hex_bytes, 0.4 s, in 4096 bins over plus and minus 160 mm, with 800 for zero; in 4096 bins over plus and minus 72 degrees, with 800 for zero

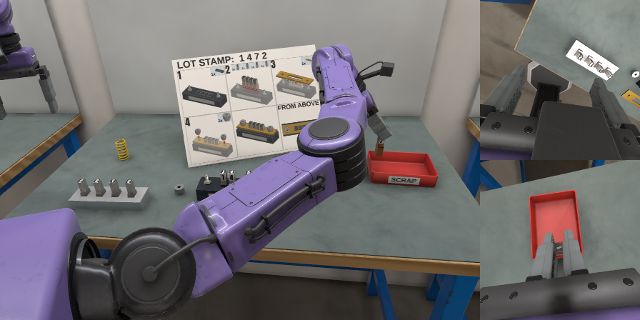R 321 392 749, 63 77 -10, -16 -1 -99, 14. L -474 270 702, 0 100 0, 97 0 25, 94. Camera 519, -3 52 86, 100 5 0

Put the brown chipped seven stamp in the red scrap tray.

7B5798A5F800800800FFF800800800800800800000
